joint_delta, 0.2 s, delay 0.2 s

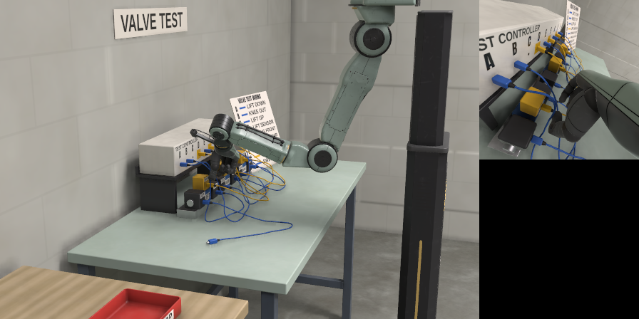R joints -18 15 98 -42 -110 101, 597 21 127, 25 -2 -97, -7 -100 0, 13, tips 23 33 129, 23 78 130, 8 53 90, -13 48 79. Torso joints 733. Base. Camera -183 2071 748, 31 -92 -24, -95 -32 -1

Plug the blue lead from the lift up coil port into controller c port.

R498498508498494497498t499502500i500500500m500500499r500500500 B500500500
